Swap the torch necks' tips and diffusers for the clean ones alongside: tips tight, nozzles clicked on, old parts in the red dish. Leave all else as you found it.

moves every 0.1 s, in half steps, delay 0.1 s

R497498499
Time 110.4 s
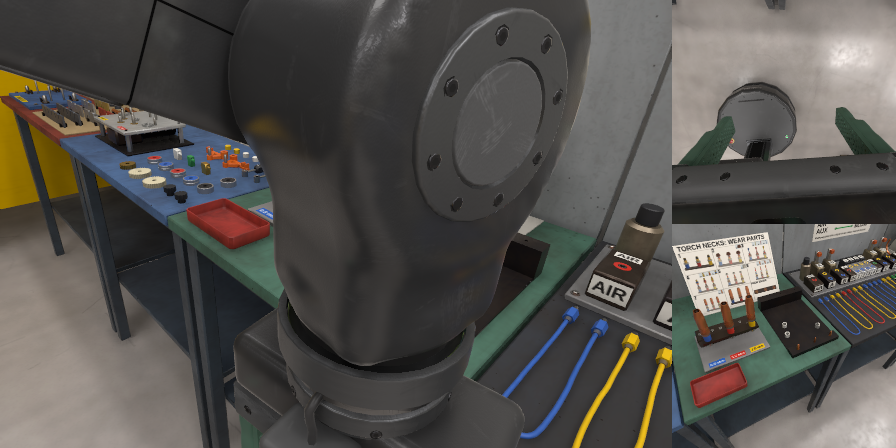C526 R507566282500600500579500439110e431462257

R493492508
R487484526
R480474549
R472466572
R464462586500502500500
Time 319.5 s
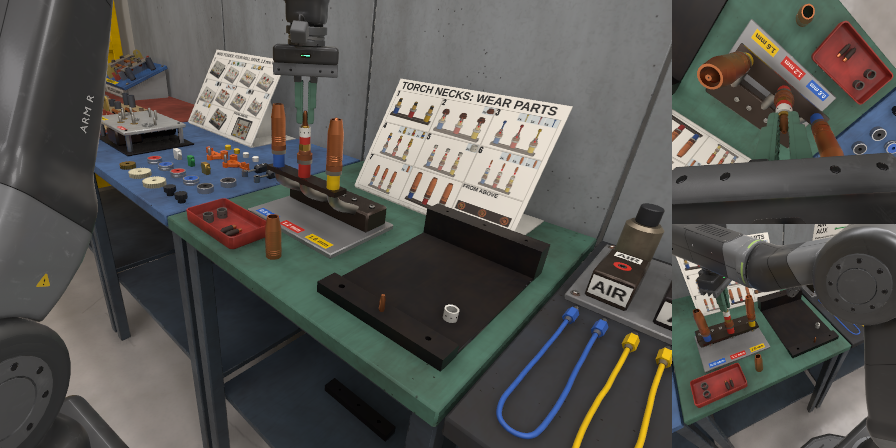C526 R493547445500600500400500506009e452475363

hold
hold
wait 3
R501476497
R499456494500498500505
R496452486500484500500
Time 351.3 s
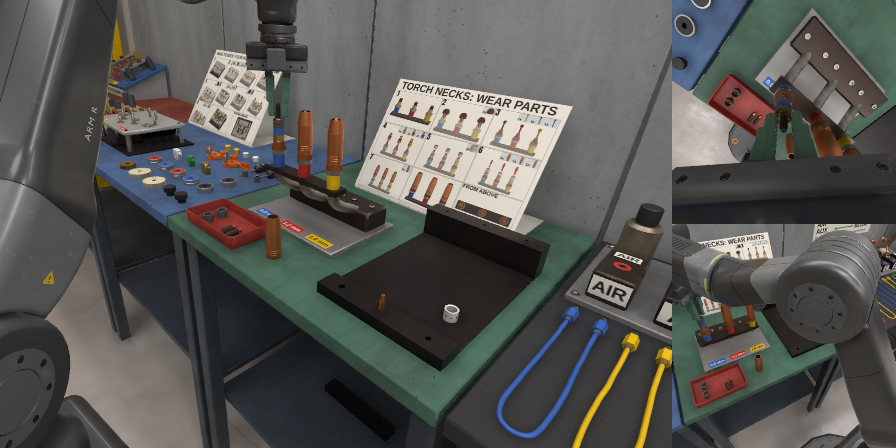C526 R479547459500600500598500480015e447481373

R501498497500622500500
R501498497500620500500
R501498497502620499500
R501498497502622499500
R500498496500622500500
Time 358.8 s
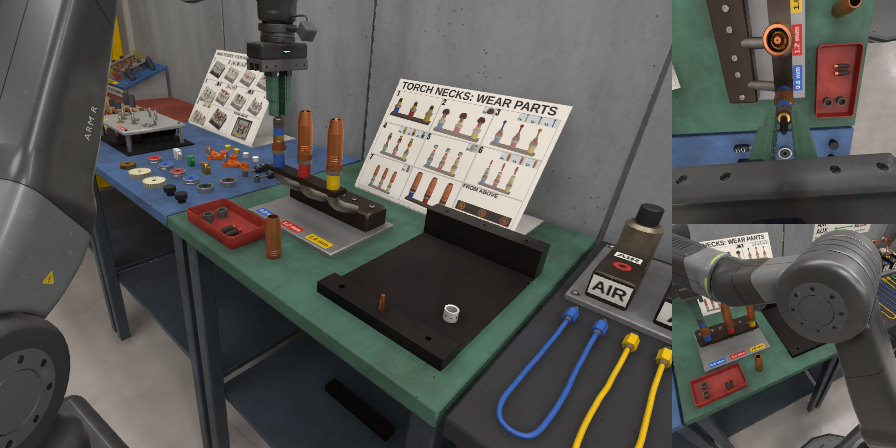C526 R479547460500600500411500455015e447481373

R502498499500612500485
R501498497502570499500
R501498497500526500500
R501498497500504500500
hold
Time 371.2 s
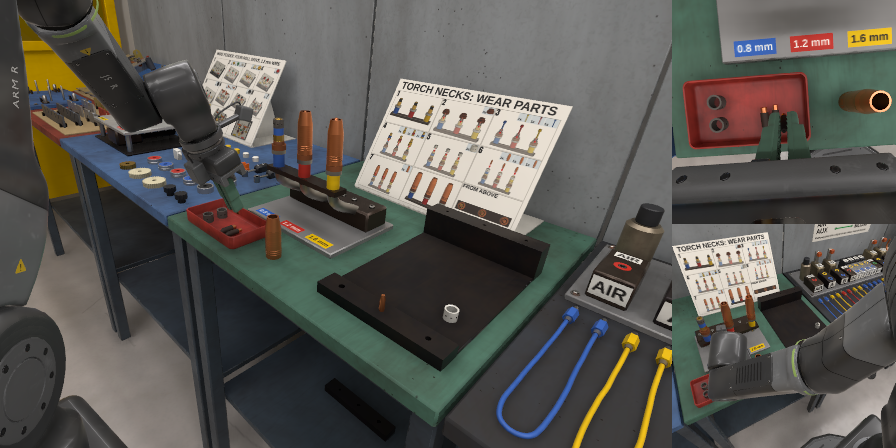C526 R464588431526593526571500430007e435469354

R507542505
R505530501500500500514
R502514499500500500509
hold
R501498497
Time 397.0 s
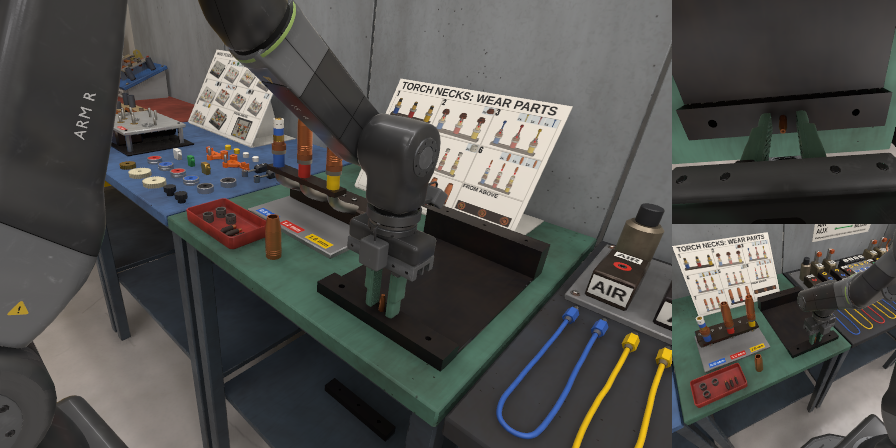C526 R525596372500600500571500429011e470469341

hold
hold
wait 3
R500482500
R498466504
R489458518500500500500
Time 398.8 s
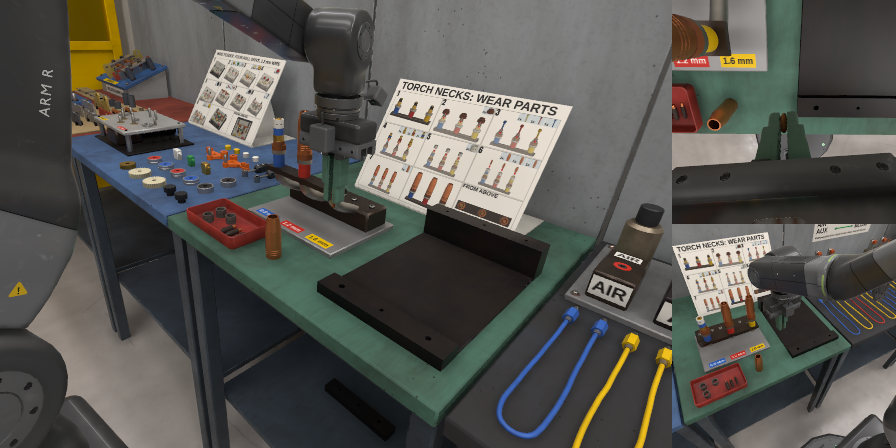C526 R504564407500600500580500440007e452465342

R447432568501474502500
R448430565501468502500
R448428565500462500500
R450428566502452499500
R454434568501442502500
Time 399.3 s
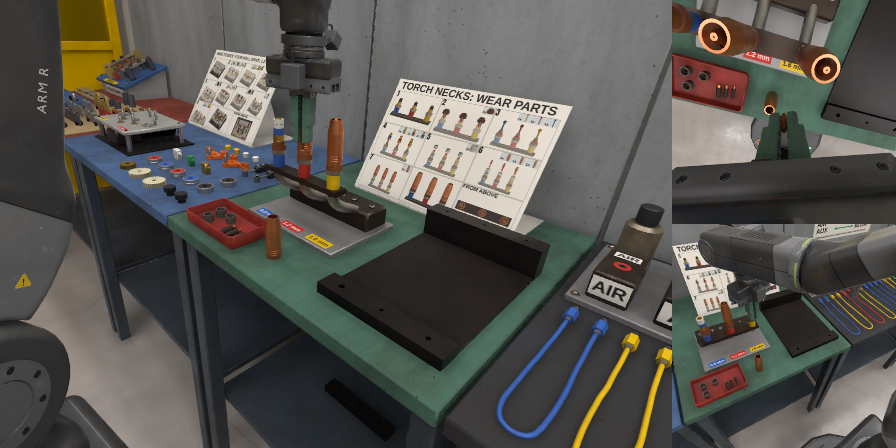C526 R490546426500600499594500466007e447467347

R460450579501446502500
R466468592500456500500
R468486600500472500500
R471496598
R480504577
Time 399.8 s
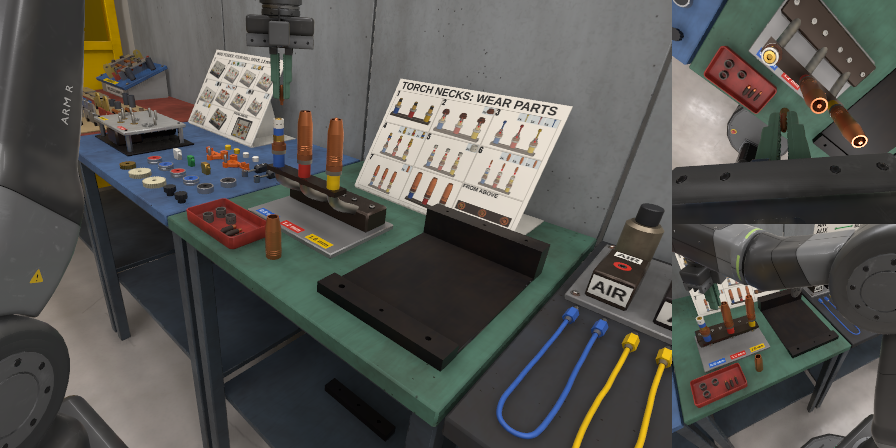C526 R480536453500600499600500504007e447477367

R485508550
R494504522
hold
R501498497
hold
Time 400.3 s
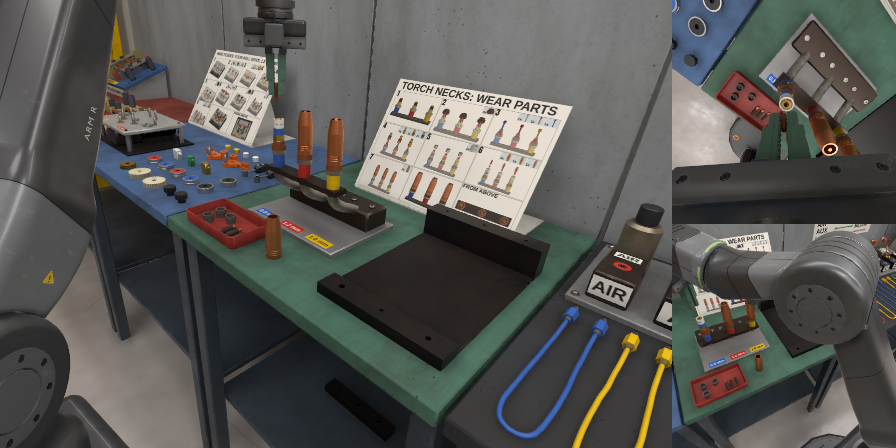C526 R478537460500600500600500504007e447481373

R501502497
R502516496
R504530495
R504528495
R502518496
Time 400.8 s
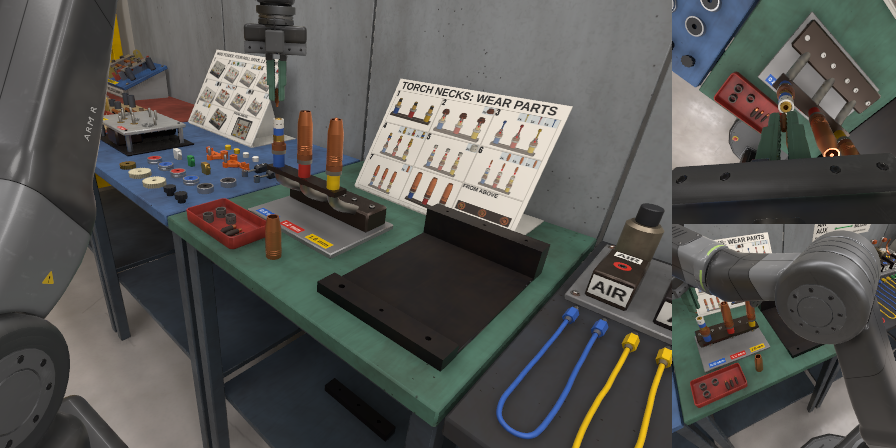C526 R478542460500600499600500504007e447481373

R501510495
R501510497
R501508497
R501510497
R501510497
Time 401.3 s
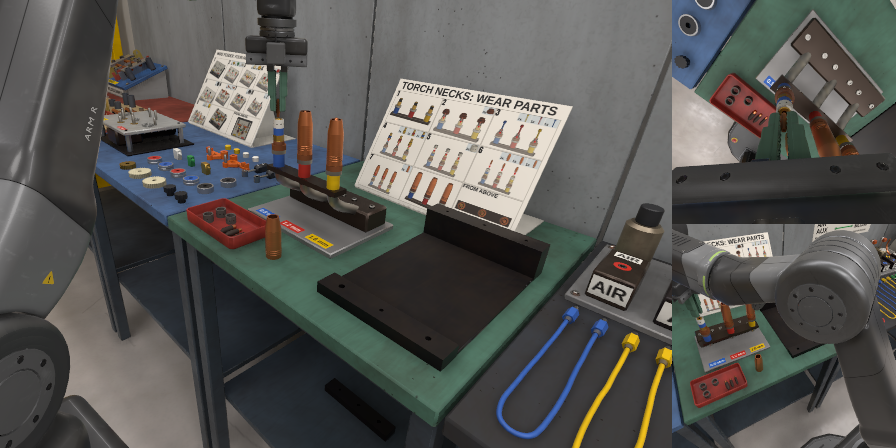C526 R479546460500600500600500504007e447481373

R501508497
R501504497
hold
hold
R501504497500548500500
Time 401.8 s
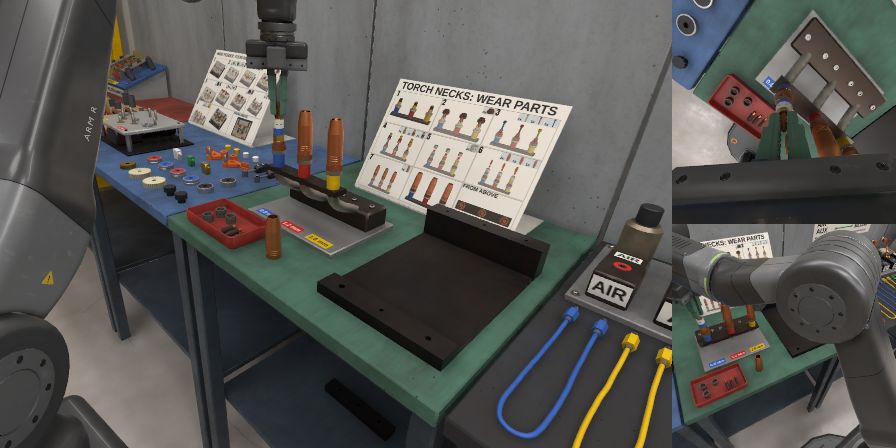C526 R479546460500600500600500504007e447481373

R501504497500598500500
R501504497500620500500
R501504497500622500500
R501504497500622500500
R501504497500622500500
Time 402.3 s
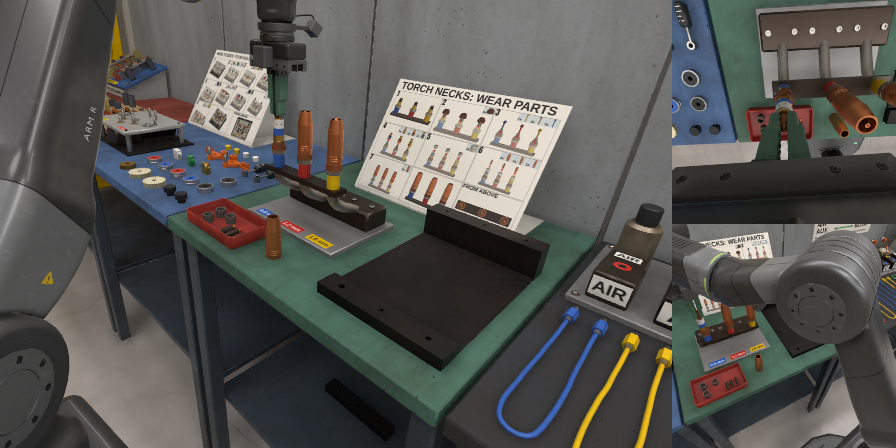C526 R479546460500600500556500417007e447481373

R501504497500624500500
R501504497500624500500
R501504497500622500500
R502504496500622500500
R502504496500622500500
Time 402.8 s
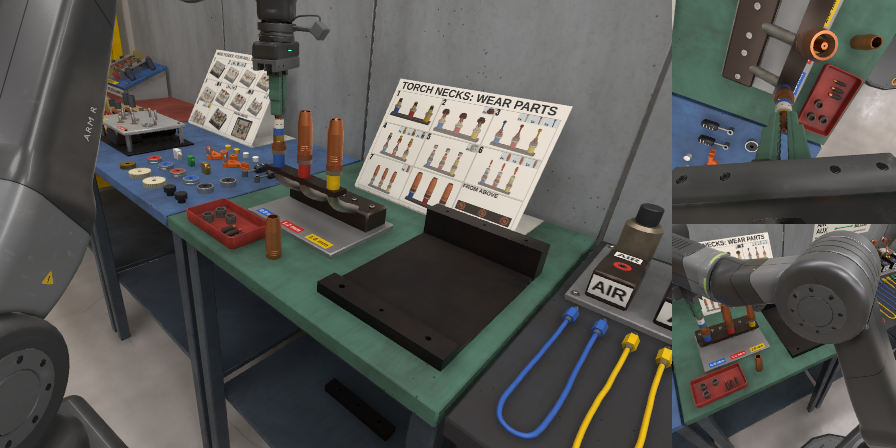C526 R479547460500600500449500414007e447481373

R502504496500622500500
R501504497500622500500
R501504497500614500500
R501504497500574500500
hold
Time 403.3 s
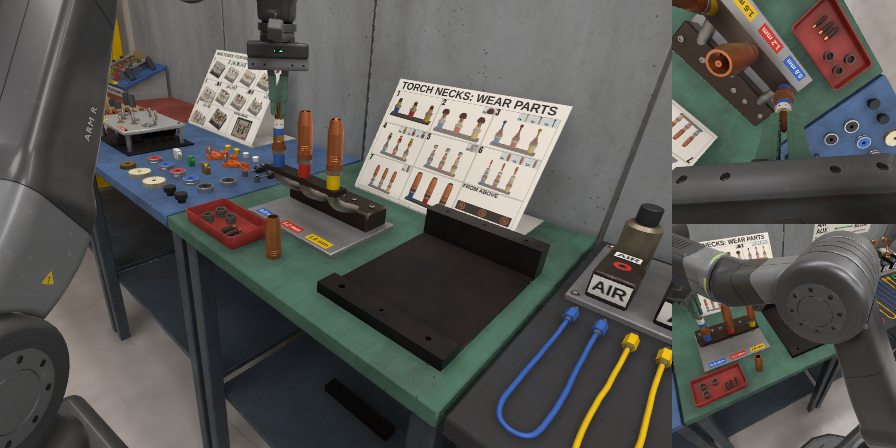C526 R479547460500600500400500493007e447482373

hold
hold
R501500497
R501496497
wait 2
R501494497500502500514
R501494497500502500508
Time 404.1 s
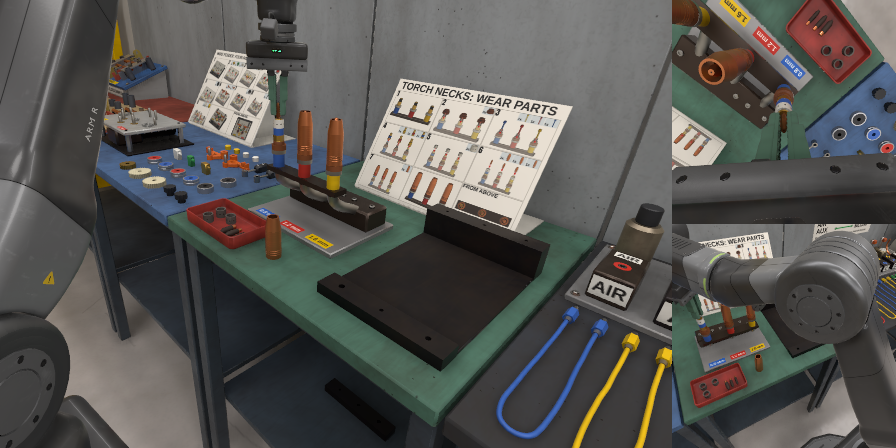C526 R479547460500600500400500496007e447482373

hold
hold
hold
R501500497
R500500496500472500500
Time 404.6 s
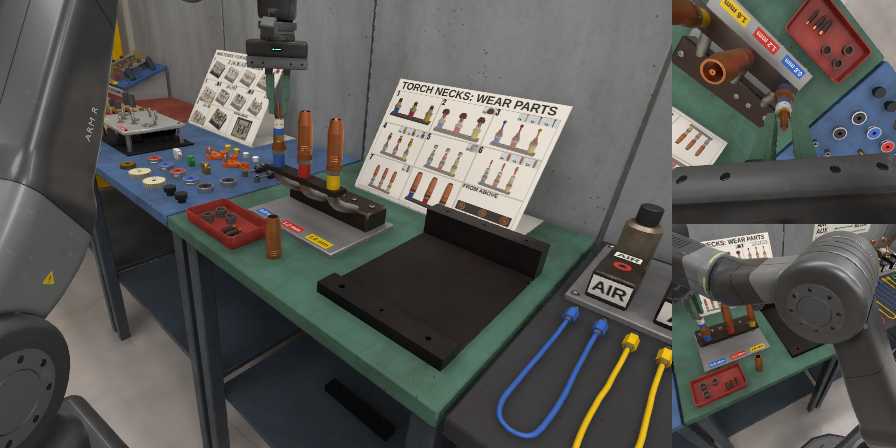C526 R479546460500600500400500496015e447482373

R500500496500424500500
R501498497500392500500
R501498497500382500500
R501500497500380500500
R501500497501378502500
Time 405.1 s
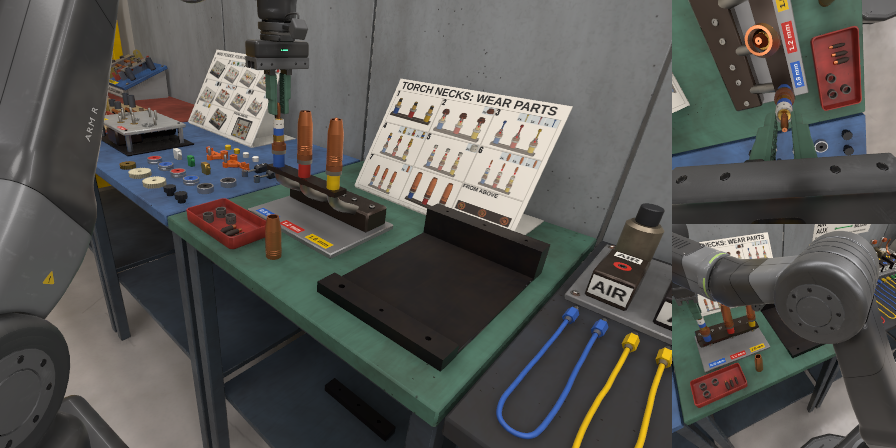C526 R479546460500600500433500425015e447482373

R499498498501378502500
R499498498500378500500
R499498498500380500500
R500498496500380500500
R500498496500378500500
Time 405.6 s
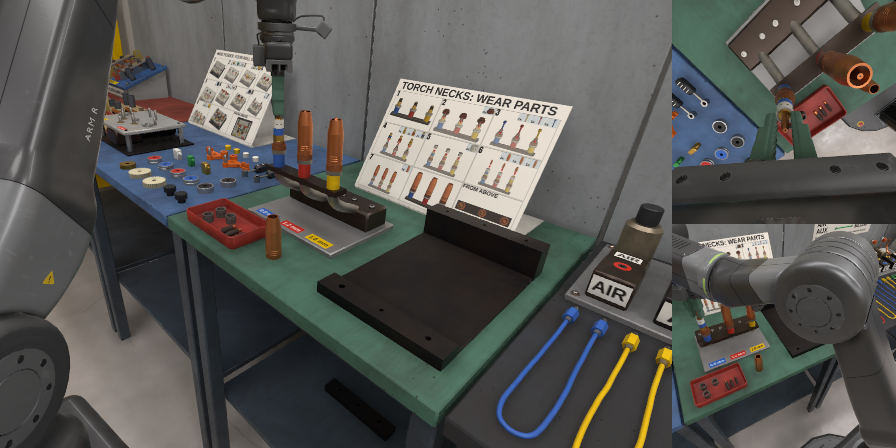C526 R479546460500600500539500408015e447482373

R500498496500378500500
R501498497500380500500
R501498497500380500500
R501498497500380500500
R501498497500378500500
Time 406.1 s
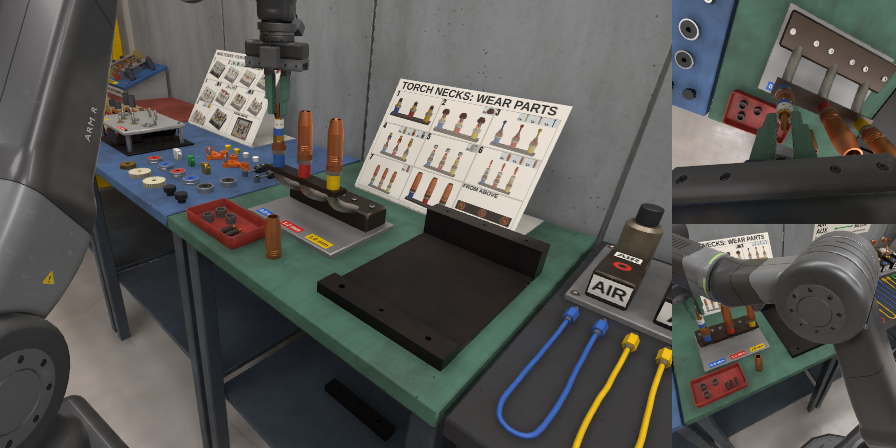C526 R479546460500600500600500495015e447482373

R501500497500378500500
R501500497500380500500
R501498497500380500500
R500498496500378500500
R500498496500378500500
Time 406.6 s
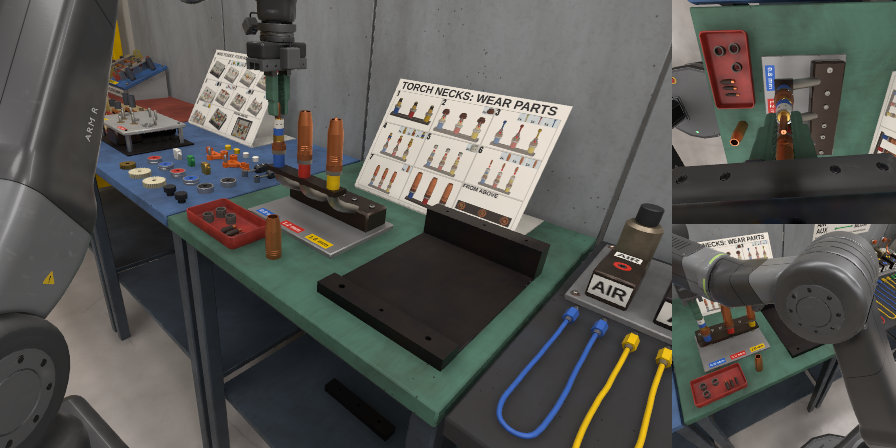C526 R479547460500600499548500588015e447482373

R501498497500380500500
R501498497501380502500
R501500497501380502500
R501498497500378500500
R501498497500378500500
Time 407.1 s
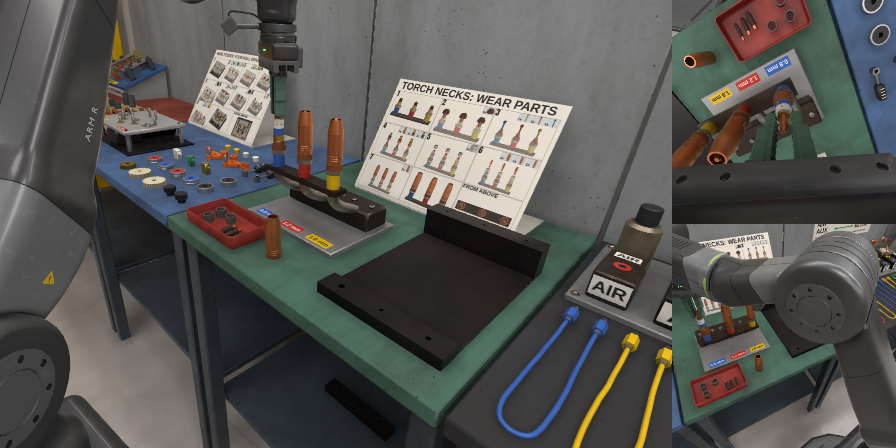C526 R479547460500600500433500574015e447482373

R499498498500406500485
R501498497502454499500
hold
hold
hold
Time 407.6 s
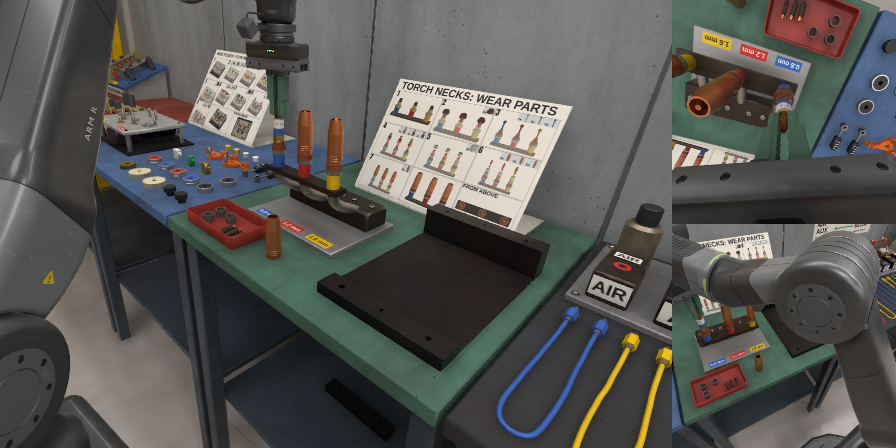C526 R479547460501600500408500539007e447481373

hold
R498498497500526500500
R498498497500574500500
R498498497500608500500
R498498497500620500500
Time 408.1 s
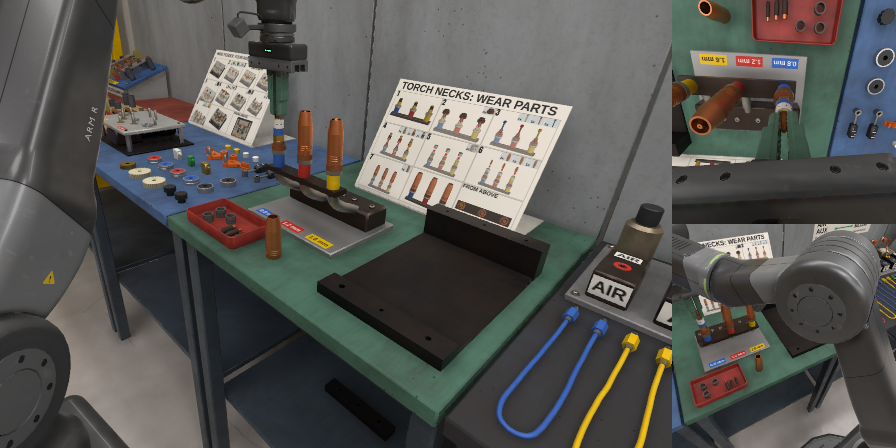C526 R479547460501600500435500576007e447481373

R498498497500622500500
R499498498501622502500
R499500498501622502500
R499500498500622500500
R497500499500622500500
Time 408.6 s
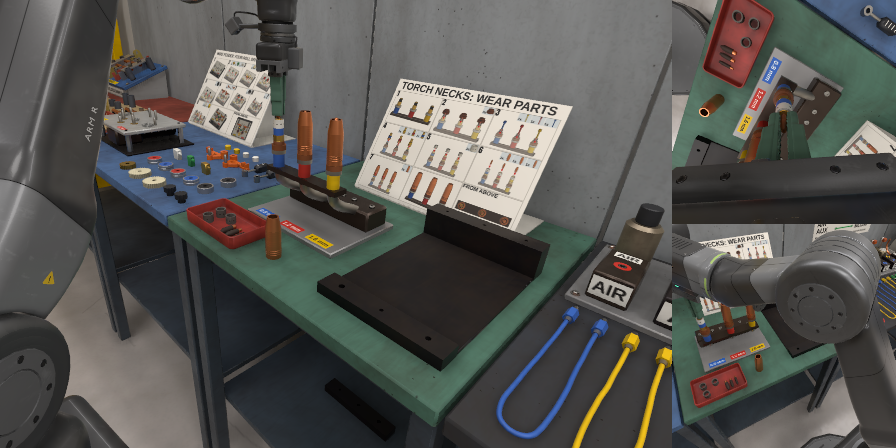C526 R479547460500600500551500586007e447482373

R497498499500622500500
R499498498501622502500
R499498498501620502500
R499498498500620500500
R499500498500620500500
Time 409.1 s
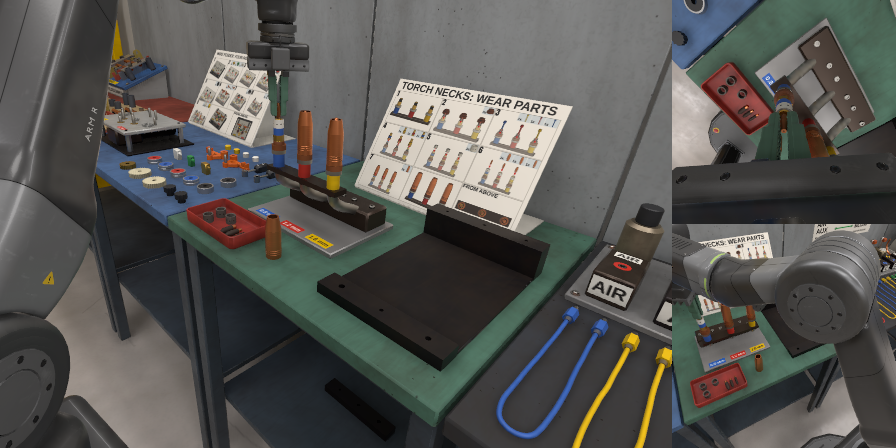C526 R479547460500600499600500492007e447482373

R499500498502622499500
R499500498500622500500
R499500498501620502500
R499500498500620500500
R499500498500622500500
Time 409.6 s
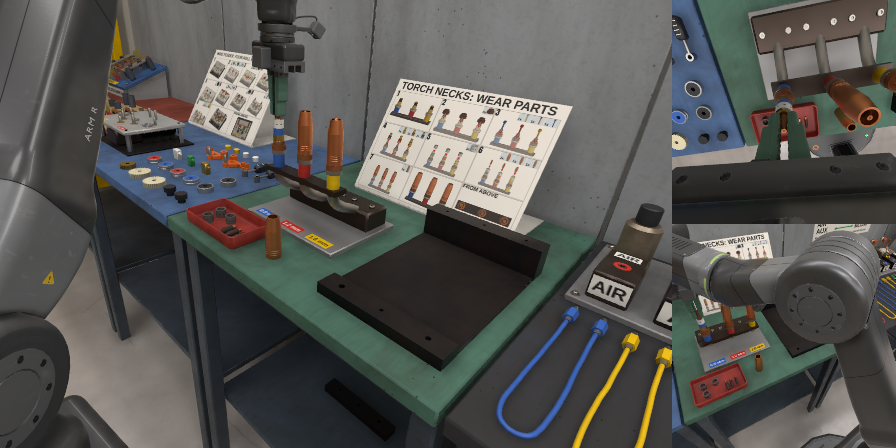C526 R479547460500600500546500411007e447482373

R499500498500622500500
R501500497502620499500
R501500497502620499500
R501500497500622500500
R501500497500622500500
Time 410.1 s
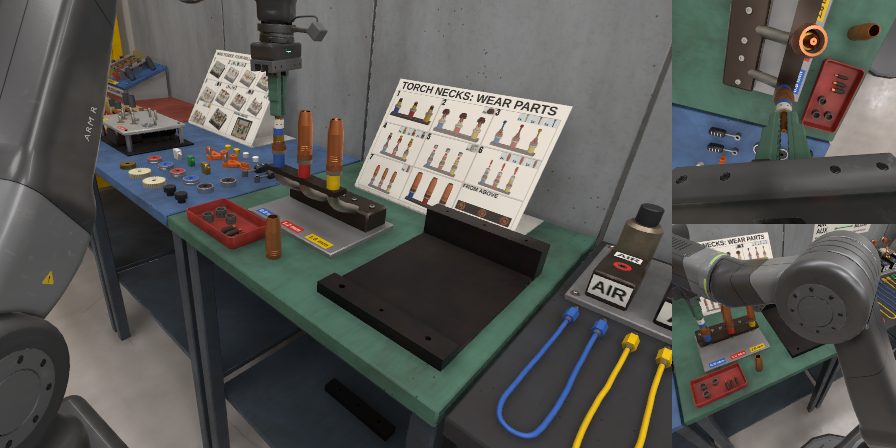C526 R479547460500600500431500428007e447482373

R501498497500620500500
R499500498500620500500
R499500498500594500500
R499498498500548500500
hold
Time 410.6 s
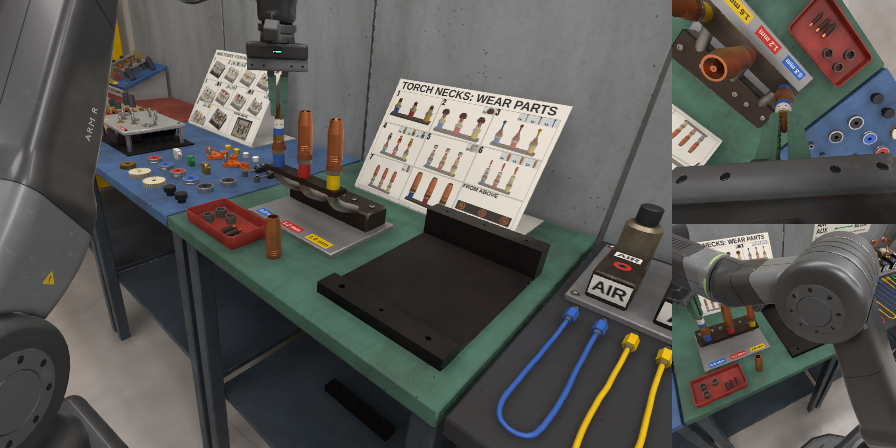C526 R479547460500600500400500496007e447482373

hold
hold
R499498498500498500514
R499498498500500500508
hold
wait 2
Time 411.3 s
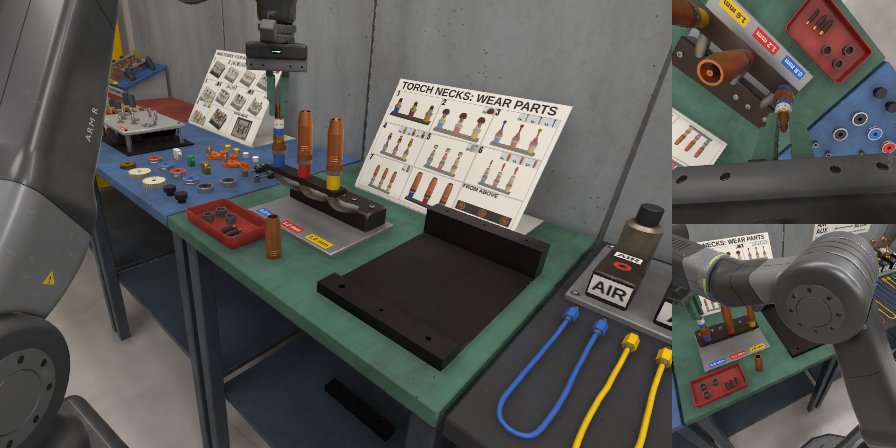C526 R479547460500600500400500496015e447482373

hold
R501498495500472500500
R501498495500424500500
R501498497500392500500
R501498497501382502500
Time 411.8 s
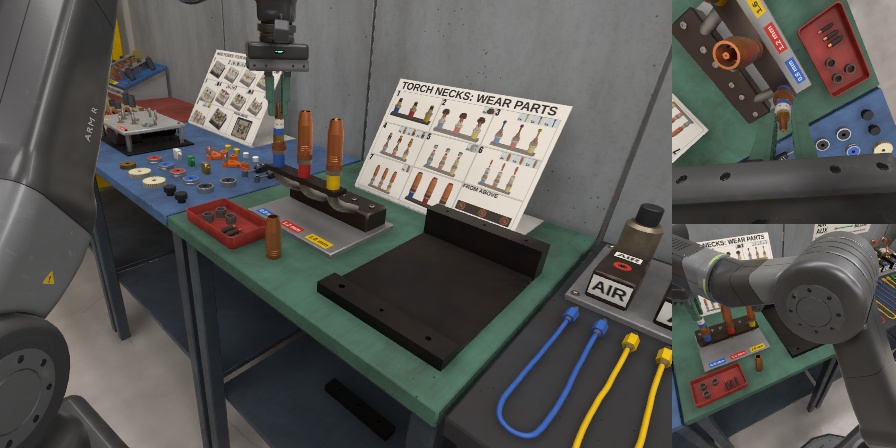C526 R479547460500600500413500451015e447482373

R501498497501378502500
R501498497500378500500
R499498498500380500500
R499498498500380500500
R501498497500378500500
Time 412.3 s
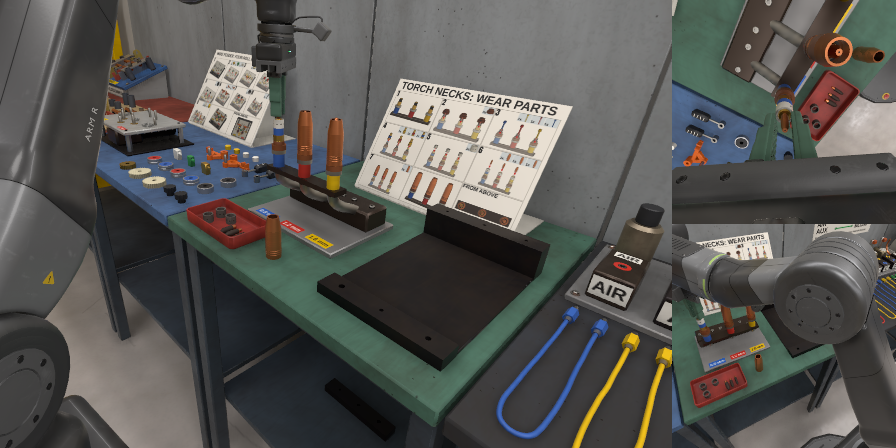C526 R479547460500600500517500401015e447482373

R500498496500378500500
R500498496501380502500
R500498496501380502500
R502498496500378500500
R501498497500378500500
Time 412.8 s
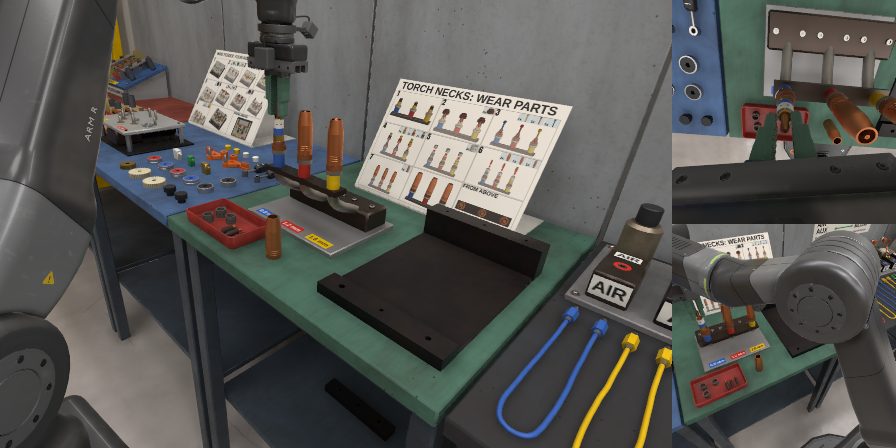C526 R479547460500600500593500462015e447481373

R501498497500380500500
R501498497500380500500
R501498497500378500500
R501498497502378499500
R501498497502380499500
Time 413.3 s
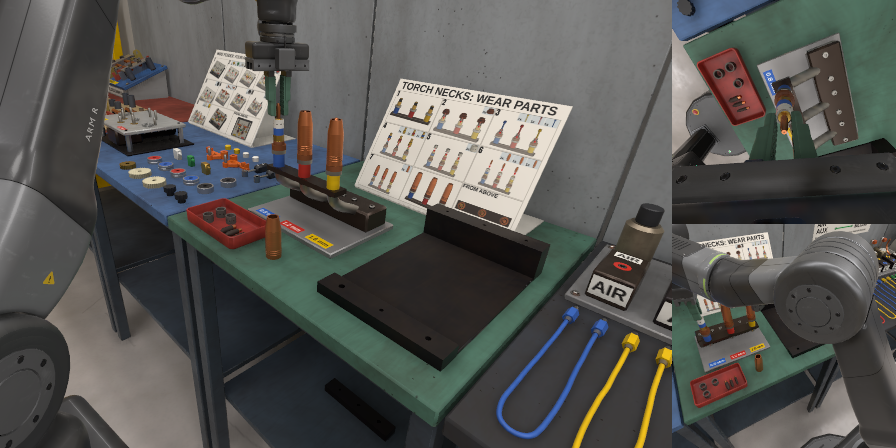C526 R479547460500600500574500567015e447482373

R501498497500380500500
R501498497500380500500
R501498497500378500500
R500498496500378500500
R501498497500380500500
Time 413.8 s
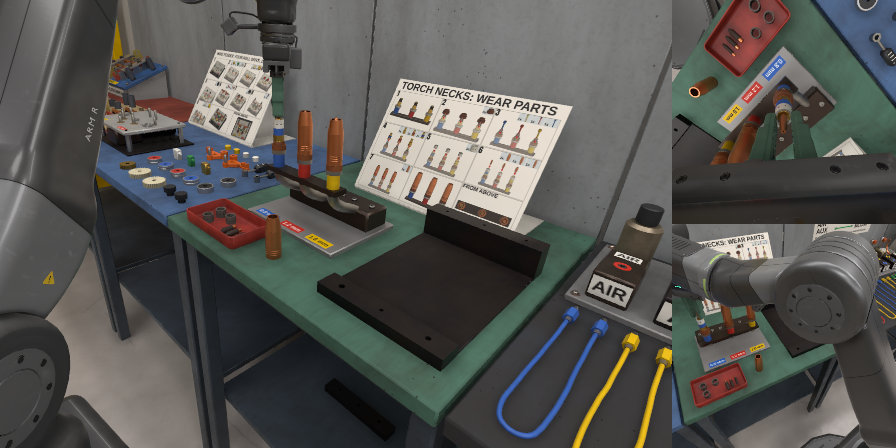C526 R479547460500600499471501596015e447482373

R501498497500380500500
R501498497500378500500
R499498498501406502485
R499498498501454502500
hold
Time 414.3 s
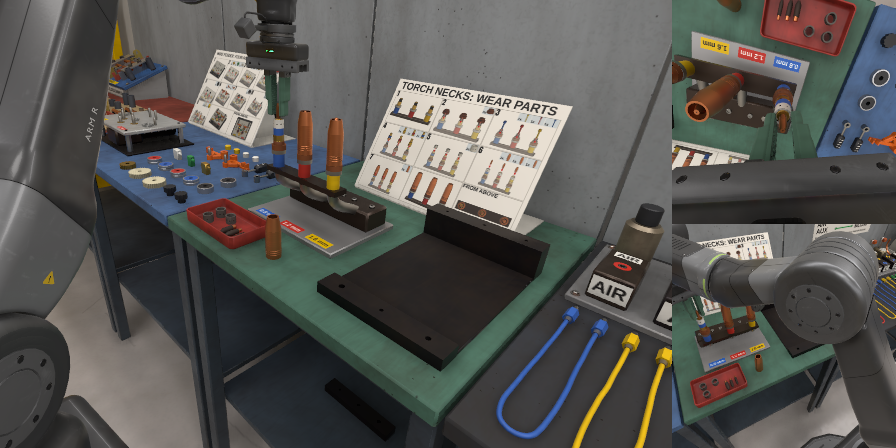C526 R479547460500600500408500540011e447482373

hold
hold
hold
R500498496500526500500
R500498496500574500500
R501498497500608500500
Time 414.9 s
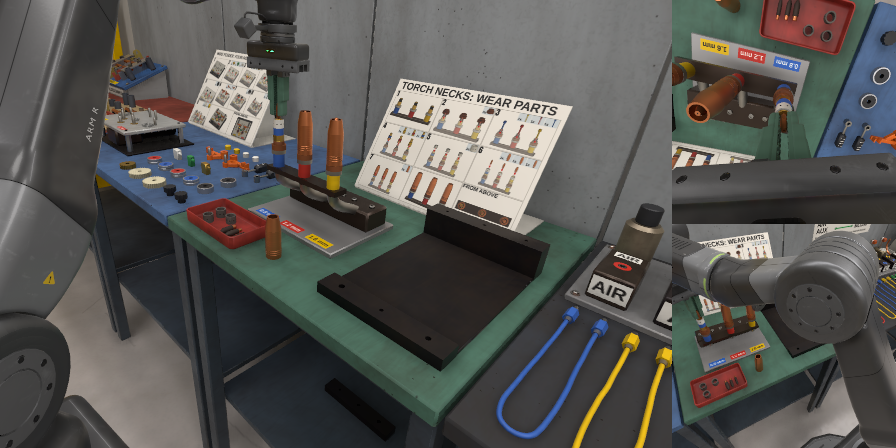C526 R479547460500600500420500560007e447482373

R501498497500620500500
R501498497500622500500
R499498498500622500500
R499498498500622500500
R499498498500620500500
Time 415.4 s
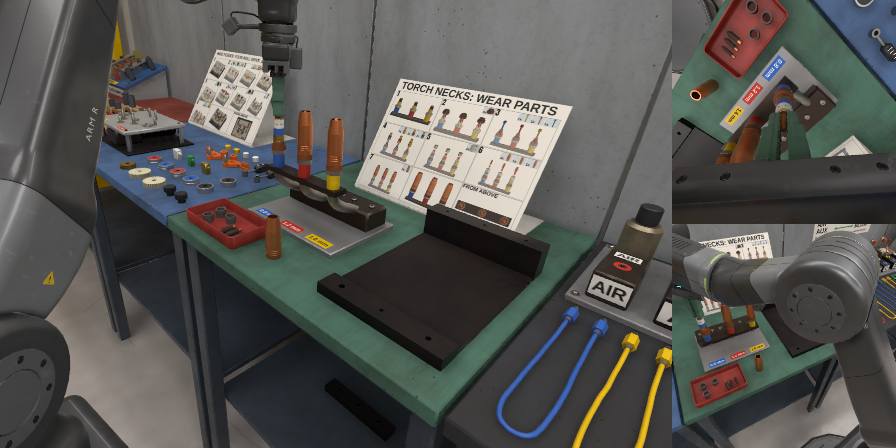C526 R479547460500600500520500598007e447482373

R499498498500620500500
R497498499500622500500
R497498499500622500500
R497498499500620500500
R499498498500620500500
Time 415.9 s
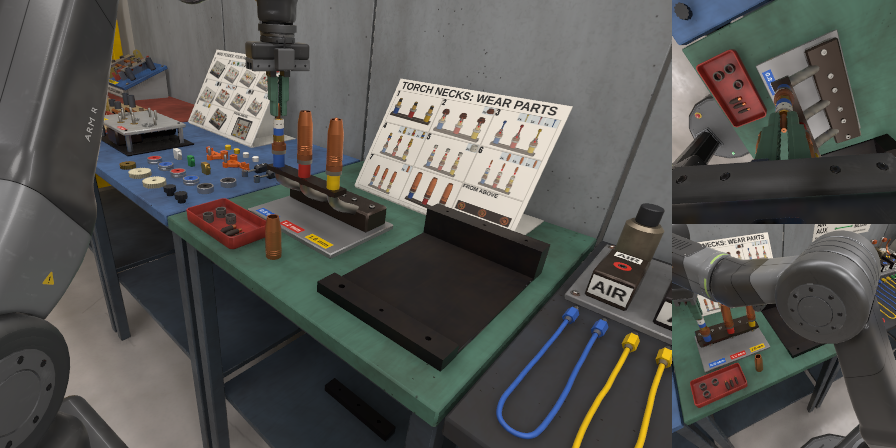C526 R479547459500600500599500514007e447482373

R499498498500620500500
R499498498500622500500
R499500498500622500500
R499500498500620500500
R500500500500620500500
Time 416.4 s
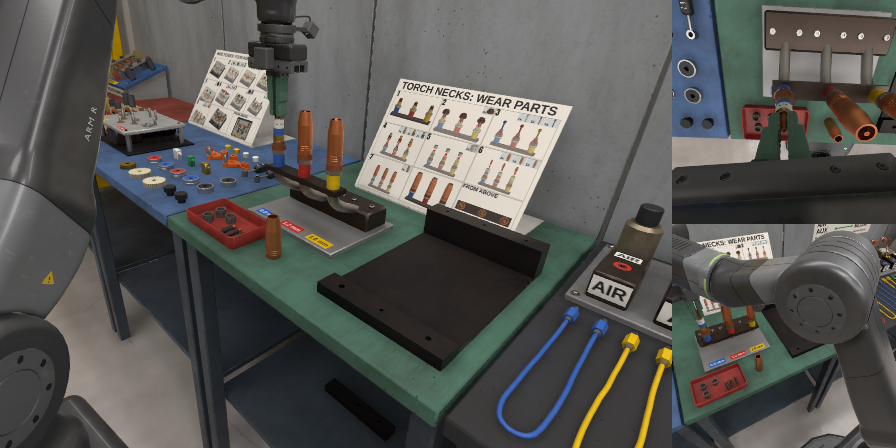C526 R479547460500600500556500417007e447482373

R502500499500622500500
R501500497502622499500
R501500497502620499500
R501500497500620500500
R501500497500622500500
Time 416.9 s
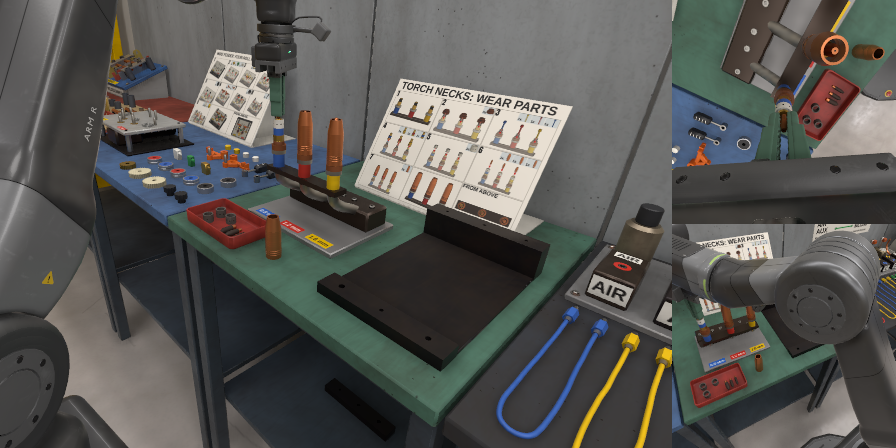C526 R479547460500600500459500409007e447482373

R501500497502622499500
R501500497502620499500
R501500497500620500500
R501500497500594500500
R501500497500548500500
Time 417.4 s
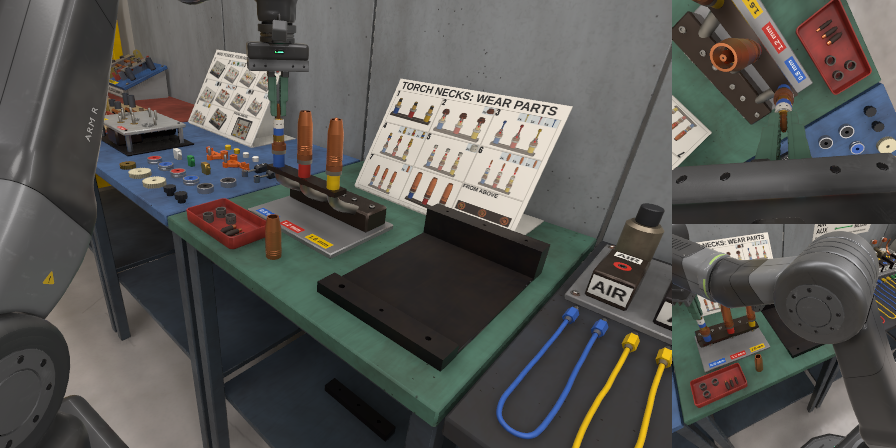C526 R479547460500600500400500490007e447482373

hold
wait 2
R500500496500500500514
R500500496500500500508
hold
hold
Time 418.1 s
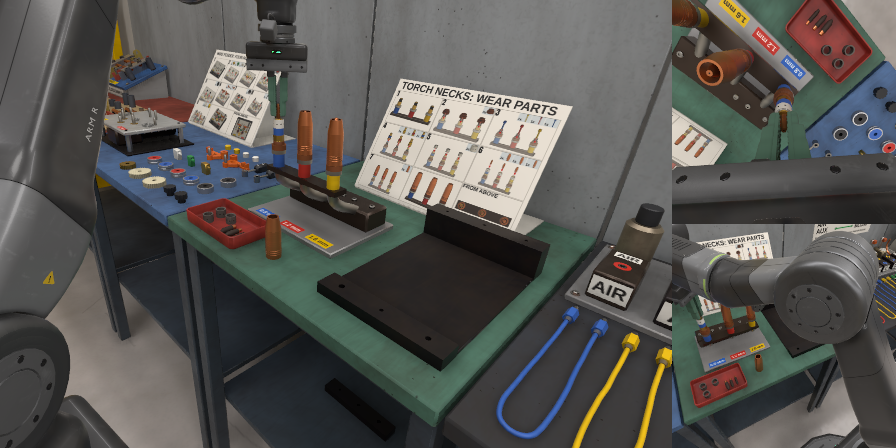C526 R479547460500600500400500496021e447482373

hold
hold
hold
hold
R501498497502472499500
R501498497500424500500
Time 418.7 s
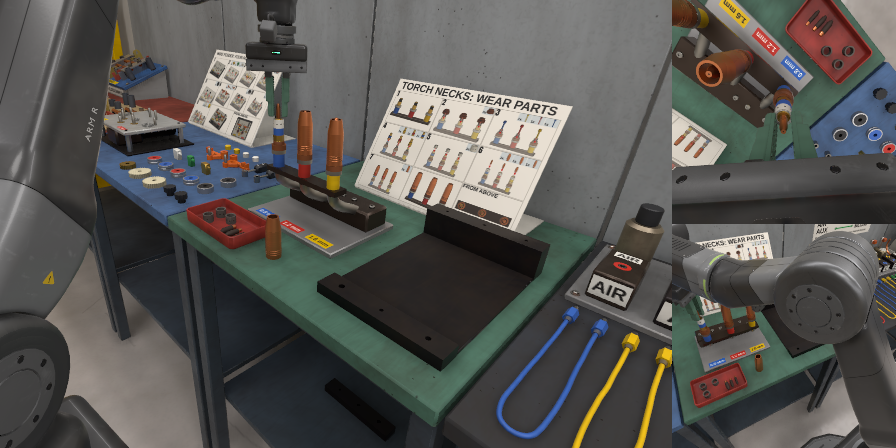C526 R479547460500600500401500488015e447482373

R501496497500392500500
R501498497501382502500
R501498497501380502500
R501498497500378500500
R499498498500378500500
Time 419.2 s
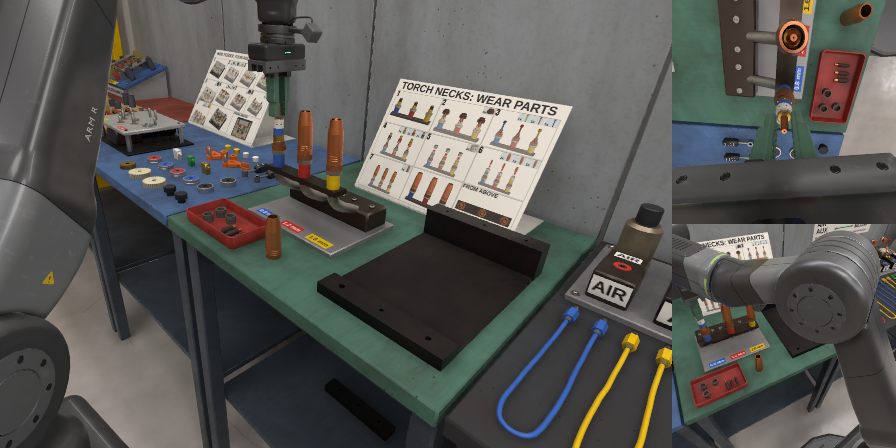C526 R479547460500600500462500407015e447482373

R498498497500378500500
R500498496500380500500
R500498496500380500500
R501498497500378500500
R501498497500378500500
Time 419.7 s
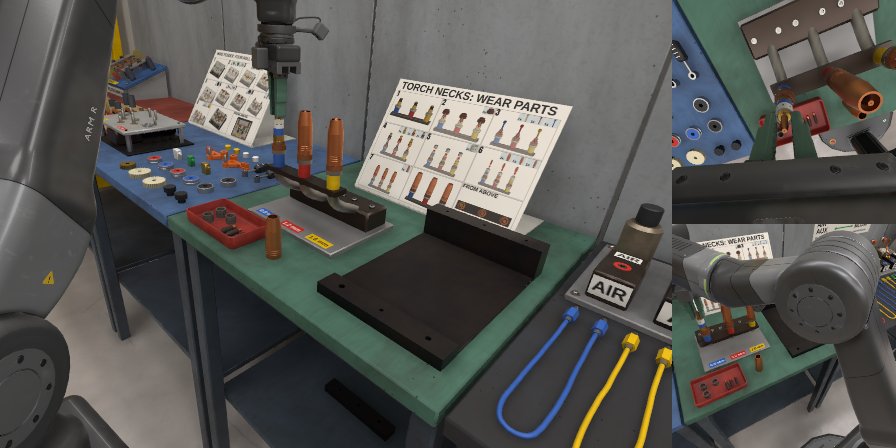C526 R479547460500600500567500426015e447481373

R501498497500380500500
R501498497500380500500
R501498497500380500500
R501498497500378500500
R501498497500378500500
